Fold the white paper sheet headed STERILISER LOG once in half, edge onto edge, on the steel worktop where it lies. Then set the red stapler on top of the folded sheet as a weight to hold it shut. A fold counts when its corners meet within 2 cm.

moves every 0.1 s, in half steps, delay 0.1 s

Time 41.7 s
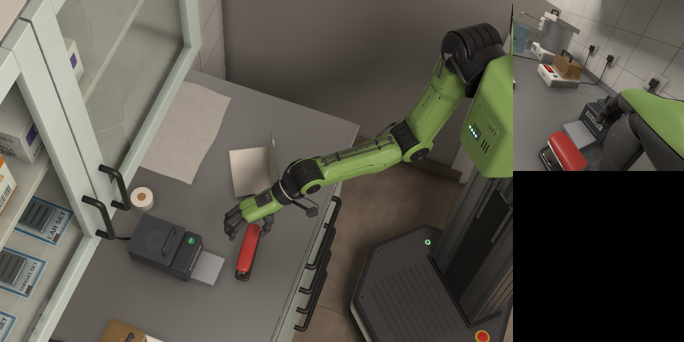C562 R490986469475594477408469477068t515506624i521588626m504588625r488589622e591954518

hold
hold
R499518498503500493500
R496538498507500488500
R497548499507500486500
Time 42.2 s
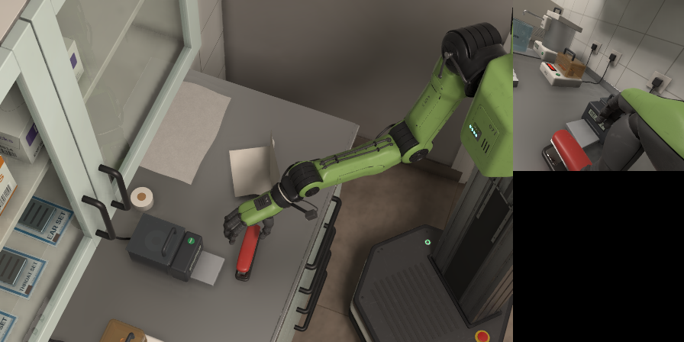C562 R490989468477595477407472477068t515506624i521588626m504588625r488589622e590954517

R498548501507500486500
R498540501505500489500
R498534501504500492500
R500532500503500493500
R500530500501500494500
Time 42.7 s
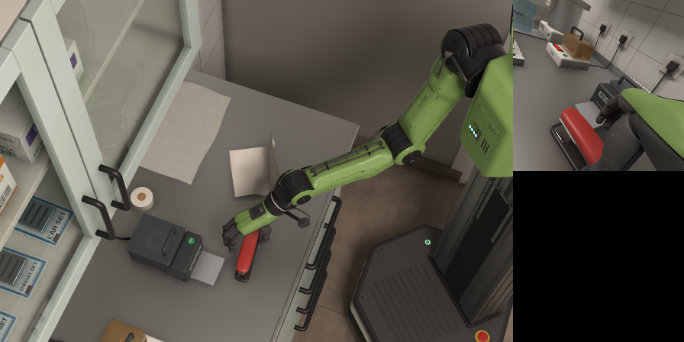C562 R490999468487598482405483475068t515506624i521588626m504588625r488589622e586952515

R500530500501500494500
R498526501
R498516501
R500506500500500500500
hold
